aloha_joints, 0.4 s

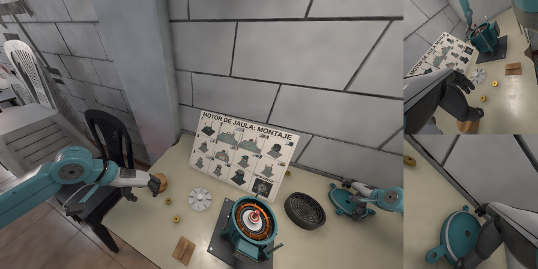R joints -54 124 -18 89 156 21 -4, 394 -623 791, -2 -6 -100, 85 -52 1, 96, tips 15 -29 113, 21 123 113, 4 123 114. L joints 40 58 -39 127 78 -68 -19, 389 180 916, 0 0 -100, -33 94 0, 48, tips 15 -16 125, 24 -78 125, 6 -79 126. Torso joints 294. Base. Camera 159 -3 1360, 77 -3 -63, -4 -100 0
[0.705, 1.012, -0.688, 2.209, 1.368, -1.191, -0.326, 0.50, 0.015, -0.016, 0.125, 0.024, -0.078, 0.125, 0.006, -0.079, 0.126, -0.944, 2.163, -0.313, 1.562, 2.728, 0.370, -0.077, 1.00, 0.015, -0.029, 0.113, 0.021, 0.123, 0.113, 0.004, 0.123, 0.114, 0.294, 0.000, 0.000, 0.000]

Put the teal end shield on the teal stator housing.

[0.705, 1.012, -0.687, 2.209, 1.368, -1.190, -0.325, 0.50, 0.015, -0.015, 0.125, 0.024, -0.078, 0.126, 0.006, -0.079, 0.126, -1.022, 2.148, -0.253, 1.524, 2.721, 0.381, -0.072, 1.00, 0.015, -0.029, 0.113, 0.021, 0.122, 0.113, 0.004, 0.123, 0.114, 0.294, 0.000, 0.000, 0.000]
